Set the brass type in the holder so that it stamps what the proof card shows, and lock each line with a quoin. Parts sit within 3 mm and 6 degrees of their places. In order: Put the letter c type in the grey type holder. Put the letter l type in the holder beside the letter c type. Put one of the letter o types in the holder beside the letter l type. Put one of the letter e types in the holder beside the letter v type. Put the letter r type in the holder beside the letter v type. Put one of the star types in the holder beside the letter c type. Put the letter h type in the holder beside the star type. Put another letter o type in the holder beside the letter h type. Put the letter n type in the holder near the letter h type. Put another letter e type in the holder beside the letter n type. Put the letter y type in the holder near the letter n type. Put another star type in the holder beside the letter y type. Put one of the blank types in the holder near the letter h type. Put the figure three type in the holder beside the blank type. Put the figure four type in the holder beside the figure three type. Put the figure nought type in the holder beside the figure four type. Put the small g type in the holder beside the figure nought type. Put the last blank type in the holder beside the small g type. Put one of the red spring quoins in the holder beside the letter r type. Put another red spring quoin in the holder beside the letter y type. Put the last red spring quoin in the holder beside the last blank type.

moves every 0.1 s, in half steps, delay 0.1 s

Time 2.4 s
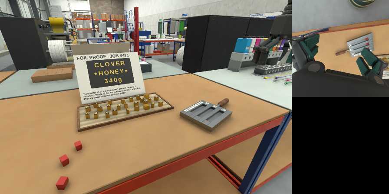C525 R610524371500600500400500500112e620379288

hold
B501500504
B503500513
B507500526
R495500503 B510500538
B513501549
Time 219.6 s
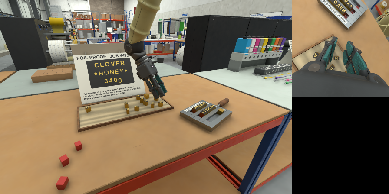C525 R513563398551584481466500406028e531414361

R477508506500480500500
R481508504500484500500
R490510503500490500500
R497510500
R502510499
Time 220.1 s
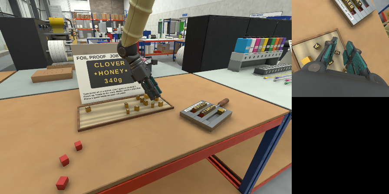C525 R509565399553584488477500403028e527416360

R502508499
hold
hold
hold
R503506500500498500500
R504514502500496500500
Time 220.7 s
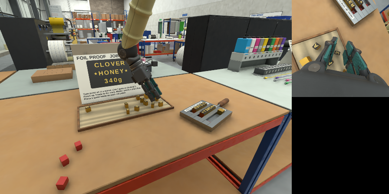C525 R509567399553584488478500403028e526417361

R504522502
R501524502
R500522500e498516511
R500518500
hold
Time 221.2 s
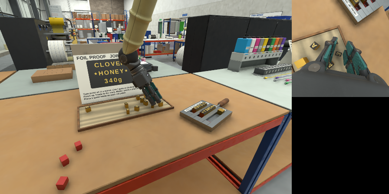C525 R510572399553584489479500402028e525421363

R502504499
hold
hold
hold
R499502498
R498504497
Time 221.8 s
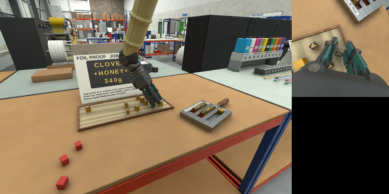C525 R510574399553584489479500402028e525422363

hold
hold
hold
R500500500500500500488
hold
hold
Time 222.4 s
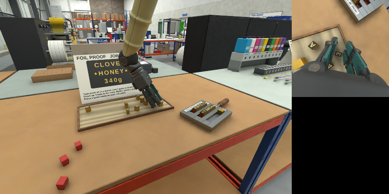C525 R510574399553584489479500402021e524422363

R500498500
hold
R500498500500500500495
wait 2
R499494498
R499488498
R499478498
R500470500
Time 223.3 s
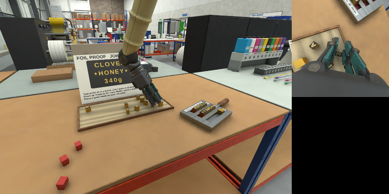C525 R510571399553584489479500402020e525420362

R498464501
R499464498500502500500
R506474495500508500500
R515484494500514500500
R521490492500518500500
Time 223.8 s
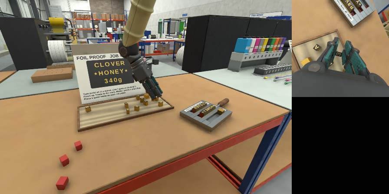C525 R511564398552584487475500403020e528415360

R521490492500520500500
R522490489500522500500
R523490488500524500500
R526492488500526500500
R529492489499526498500
